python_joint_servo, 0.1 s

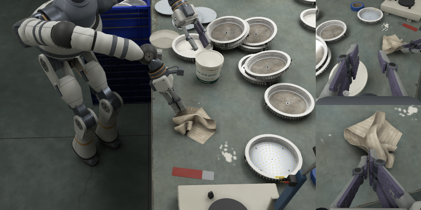R joints 143 5 51 70 106 43 22, 628 -8 809, 51 15 -84, 58 -78 21, 1. L joints 162 55 58 120 -118 -47 67, 554 184 949, 82 -22 -53, -26 -97 0, 39. Torso joints 345. Camera 1235 -724 1761, -50 50 -71, 72 70 -2
right.servo_j([2.498, 0.079, 0.885, 1.221, 1.848, 0.756, 0.389])
right.gripper.move(0.001)
left.servo_j([2.819, 0.959, 1.006, 2.100, -2.055, -0.812, 1.161])
left.gripper.move(0.039)
torso.move(0.345)

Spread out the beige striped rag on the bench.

right.servo_j([2.566, 0.031, 0.906, 1.173, 1.853, 0.858, 0.295])
right.gripper.move(0.000)
left.servo_j([2.784, 0.954, 1.055, 2.113, -2.081, -0.856, 1.190])
